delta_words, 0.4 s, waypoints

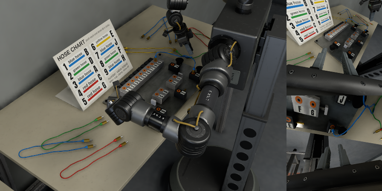R 254 1043 1505, 46 89 -5, 9 1 100, 22. L -62 983 1072, 6 50 86, 100 0 -7, 40. Base. Camera 1232, 1 67 74, 100 -1 0

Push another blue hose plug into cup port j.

R left 6 down 1 away 34 ccw 9 tipleft 3 open 18 L right 0
